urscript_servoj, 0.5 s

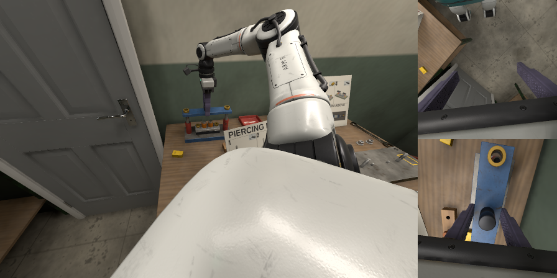R joints -33 120 4 62 128 -77 121, 418 -636 161, -1 1 -100, 59 -81 -1, 56. L joints 144 15 -96 68 138 -115 62, 367 70 491, 0 0 -100, 0 100 0, 128. Torso joints 387. Base. Head -62 40. Camera 111 -77 515, 35 -67 -65, -88 -47 0
servoj([-0.5831, 2.0954, 0.0769, 1.0820, 2.2412, -1.3352, 2.1146]) # right
rq_move(144) # right
servoj([2.5184, 0.2548, -1.6725, 1.1882, 2.4131, -2.0114, 1.0839]) # left
rq_move(0) # left
set_torso([0.387])
set_base([0.000, 0.000, 0.0000])
set_head([-1.0854, 0.7068])

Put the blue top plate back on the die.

servoj([-0.5755, 2.0954, 0.0640, 1.0826, 2.2424, -1.3240, 2.1119]) # right
rq_move(164) # right
servoj([2.5201, 0.2643, -1.6715, 1.1993, 2.4149, -2.0096, 1.0868]) # left
set_base([0.000, 0.000, 0.0003])
set_head([-1.0830, 0.7055])
